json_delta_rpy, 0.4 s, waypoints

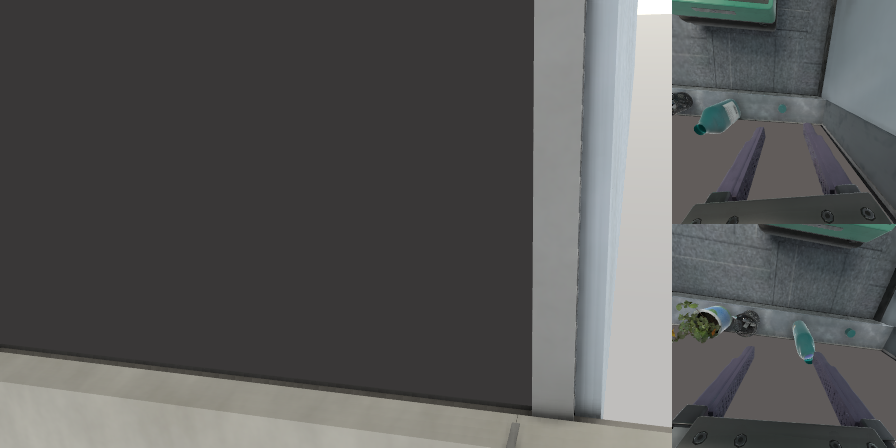R 477 -71 520, 11 3 -99, -5 100 2, 80. L 482 252 537, -1 0 -100, -17 99 0, 52. Camera 2108 614 1185, -86 -32 -39, -32 95 -8

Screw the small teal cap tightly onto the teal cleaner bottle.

{"right": {"position": {"x": 14.2, "y": 20.5, "z": -20.0}, "rotation": {"roll": 3.2, "pitch": -17.9, "yaw": 6.8}}, "left": {"position": {"x": 25.3, "y": -12.7, "z": -70.0}, "rotation": {"roll": 0.0, "pitch": -0.6, "yaw": 27.2}}}
